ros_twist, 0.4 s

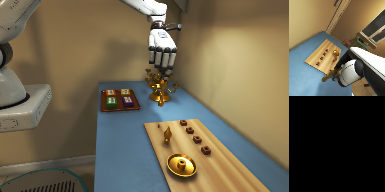R 684 -61 203, -1 -4 -100, -12 -99 4, 2, tips 21 48 176, 23 82 178, 9 63 91, -14 59 80, -31 58 73. Base. Camera 393 -678 392, 29 87 -39, 95 -30 5

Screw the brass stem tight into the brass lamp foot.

twist: {linear: {x: 0.104, y: 0.211, z: 0.037}, angular: {x: -0.01, y: -0.02, z: 0.51}}
gripper: {position: 0.000}
thumb: {thumb_x: 0.000, thumb_y: 0.000, thumb_z: 0.000}
index: {index_x: 0.000, index_y: 0.000, index_z: 0.000}
middle: {middle_x: 0.000, middle_y: 0.002, middle_z: -0.002}
ring: {ring_x: 0.001, ring_y: 0.003, ring_z: -0.002}
little: {little_x: -0.002, little_y: 0.004, little_z: -0.001}
cmd_vel: {linear: {x: 0.000, y: 0.000}, angular: {z: 0.000}}
